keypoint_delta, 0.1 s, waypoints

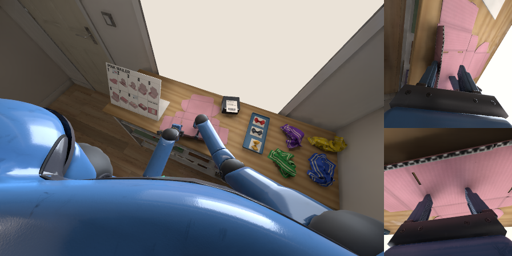R 69 865 463, 7 94 32, -97 0 23, 80. L -82 813 417, 13 82 56, 19 -57 80, 50. Camera 883, 0 88 47, 100 0 0

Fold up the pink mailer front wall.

R500512501502500500502501500 L503500516499502498501497505
